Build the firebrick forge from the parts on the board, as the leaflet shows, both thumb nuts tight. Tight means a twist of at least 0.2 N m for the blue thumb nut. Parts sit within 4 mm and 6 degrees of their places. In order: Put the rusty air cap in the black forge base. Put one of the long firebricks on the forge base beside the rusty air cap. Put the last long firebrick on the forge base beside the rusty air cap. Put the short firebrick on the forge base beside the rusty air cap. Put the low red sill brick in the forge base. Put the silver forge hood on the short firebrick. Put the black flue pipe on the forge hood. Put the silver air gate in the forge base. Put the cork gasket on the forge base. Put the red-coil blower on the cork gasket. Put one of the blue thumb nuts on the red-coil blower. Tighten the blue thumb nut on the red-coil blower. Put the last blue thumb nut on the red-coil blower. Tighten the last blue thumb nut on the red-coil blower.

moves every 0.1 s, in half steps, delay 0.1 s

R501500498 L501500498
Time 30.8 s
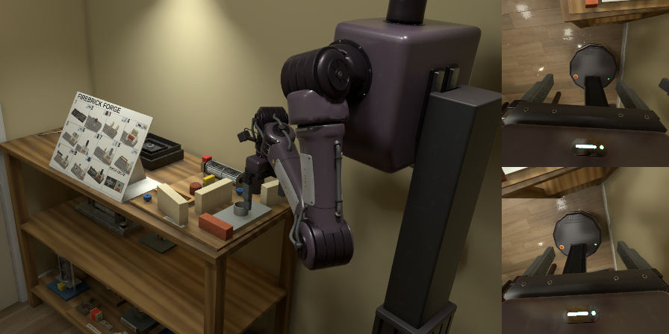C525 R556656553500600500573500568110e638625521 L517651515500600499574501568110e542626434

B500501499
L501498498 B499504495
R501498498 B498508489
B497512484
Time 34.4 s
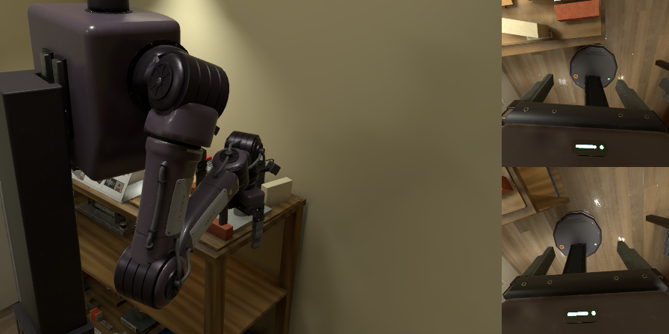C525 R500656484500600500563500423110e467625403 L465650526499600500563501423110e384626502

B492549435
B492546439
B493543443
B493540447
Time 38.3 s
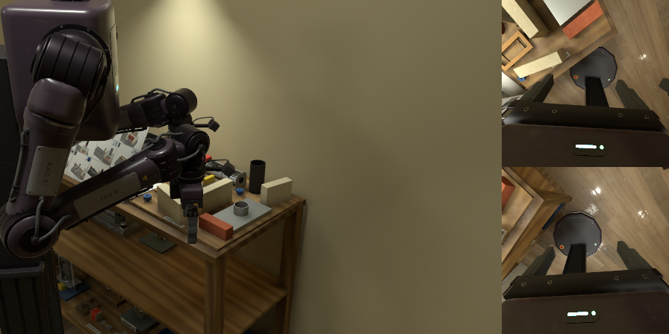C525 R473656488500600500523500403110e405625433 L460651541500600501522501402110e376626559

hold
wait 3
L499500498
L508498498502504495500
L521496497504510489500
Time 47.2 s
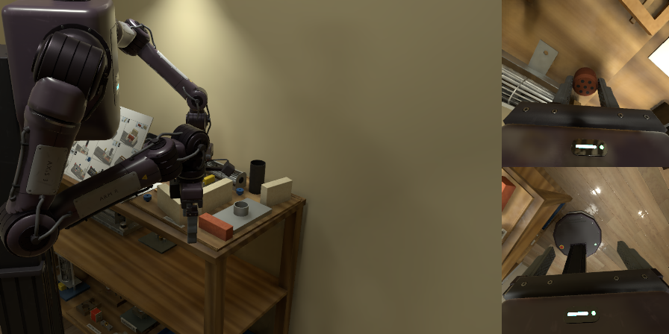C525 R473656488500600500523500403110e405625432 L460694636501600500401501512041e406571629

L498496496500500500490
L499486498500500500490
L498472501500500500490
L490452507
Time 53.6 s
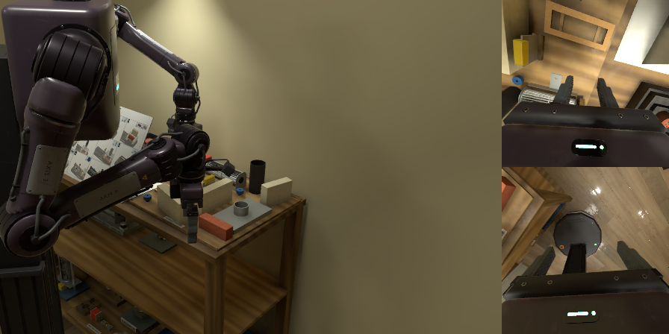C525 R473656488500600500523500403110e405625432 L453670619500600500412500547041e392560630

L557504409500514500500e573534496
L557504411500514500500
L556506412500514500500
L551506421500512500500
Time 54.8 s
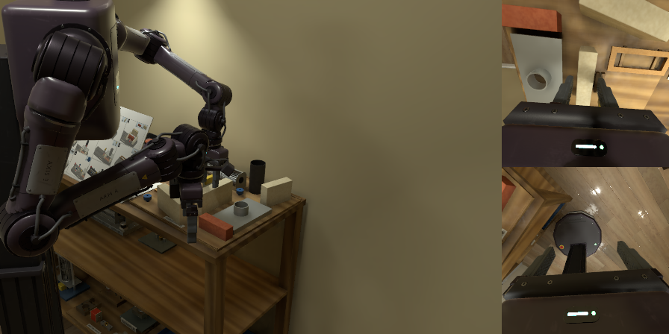C525 R472656488500600500523500403110e405625432 L475675585500600500422500562041e421577625

L499504498500502500500
L496512497
L496524497501502497500
L499534498
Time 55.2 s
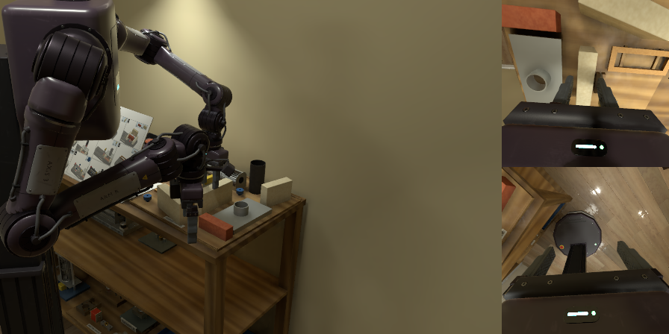C525 R473656488500600500523500403110e405625432 L475677585500600500422500563041e421577625

L499540498
L499538498
L497528499
L496516497
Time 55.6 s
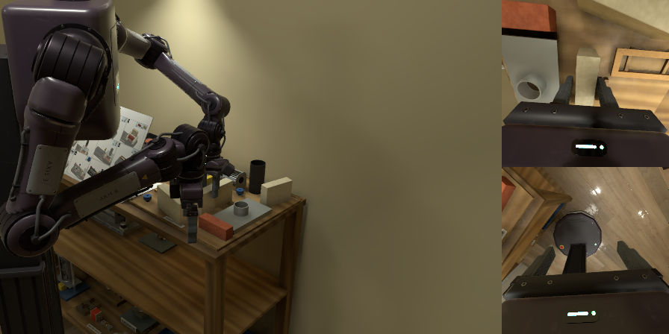C525 R473656488500600500523500403110e405625432 L475685585501600500422500563041e422580623

L498506496
hold
L499498498
L497498499500500500460
L497498499500500500460
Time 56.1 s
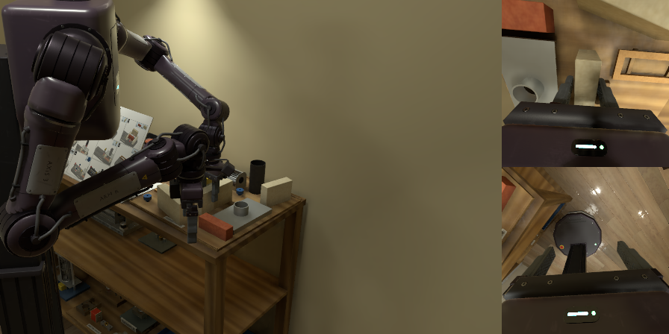C525 R473656488500600500523500403110e405625432 L475688585501600500422501563041e422582623

L499498498500500500460
hold
L499498498500500500468
hold
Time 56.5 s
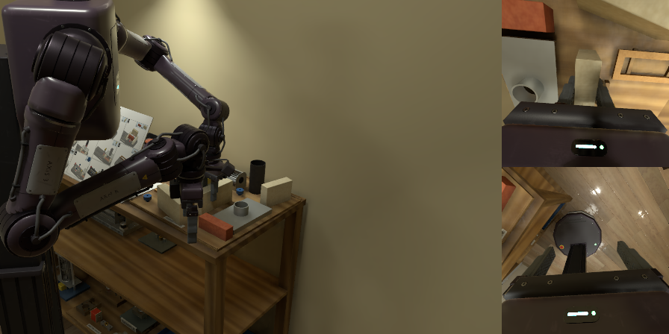C525 R473656488500600500523500403110e405625432 L475688585501600500423501563032e422581623

L499496498
L499488498
L497474499
L497450499
L496426502e492466515
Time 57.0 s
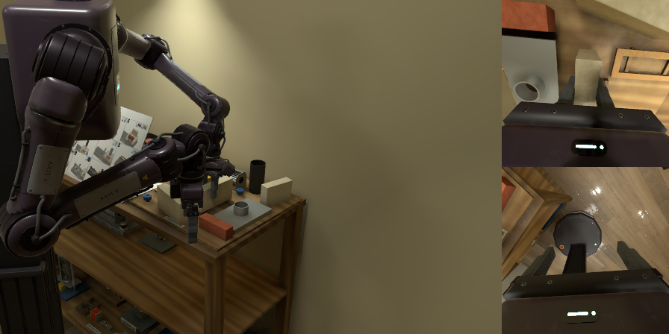C525 R473656488500600500523500403110e405625432 L475684586500600500422501563032e421580623

L494408510e484456518
L491400518
L488402535
L482410551
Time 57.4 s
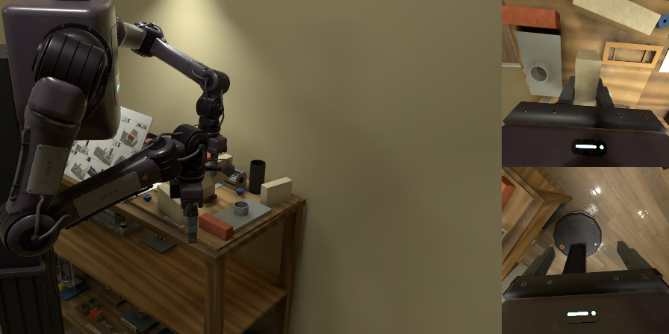C525 R473656488500600500523500403110e405625432 L474664589501600500423501563032e417572627

L473432570
L465456585498498501500
L460480589
L455498592
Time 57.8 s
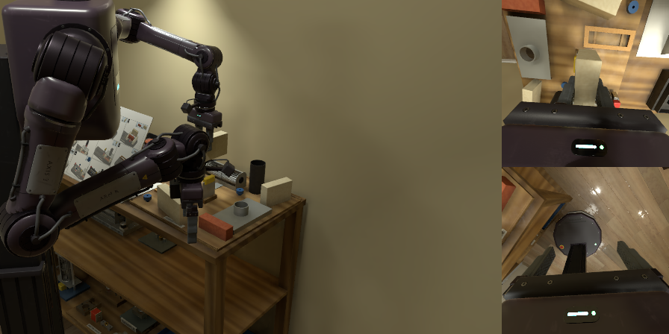C525 R473656488500600500523500403110e405625432 L468652606501600498422501563032e404563631

L453508593
L451512592501498502500
L446514587
L443514585
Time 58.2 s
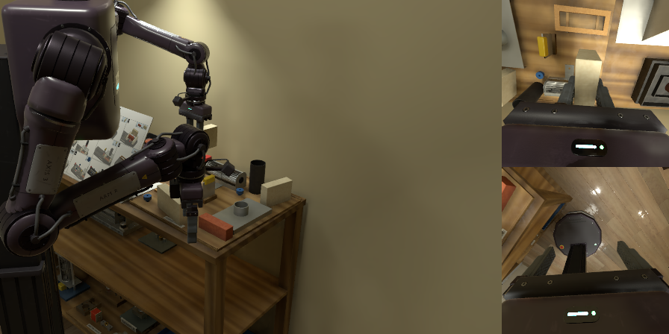C525 R473656488500600500523500403110e405625432 L457655627499600498422501562032e391557631

L440514584500500500500
L437512583
L434512580500498500500
L429512575
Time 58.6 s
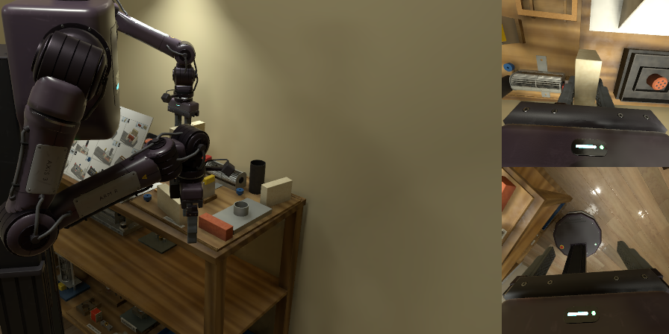C525 R472656488500600500523500403110e405625432 L444659646499600497422501562032e383553629

L425514571500498500500e480496496
L423514567
L430514557500500500500
L436514548501500502500
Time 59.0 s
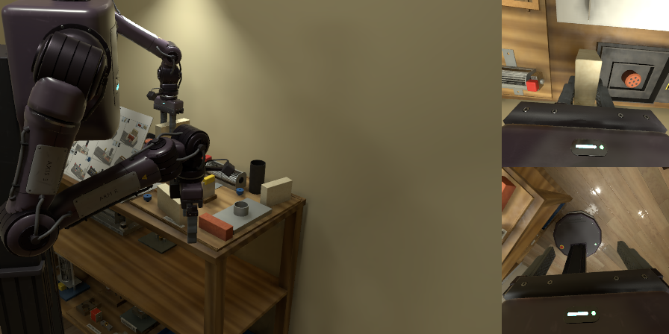C525 R472656488500600500523500403110e405625432 L428663662499600496421502561032e379552628

L452516534
L467518520
L484518508
L494516501
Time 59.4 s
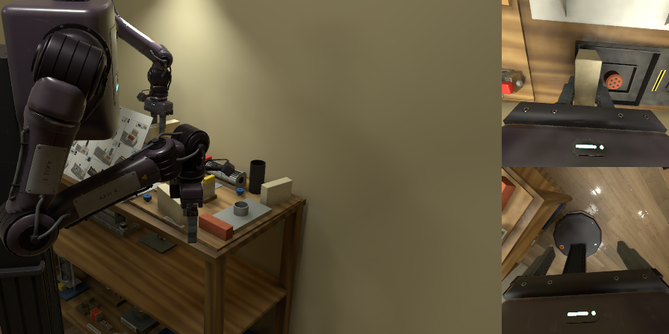C525 R473656488500600500523500403110e405625433 L418667669498600496421501561032e379551628

L496512497
L500506496
hold
hold
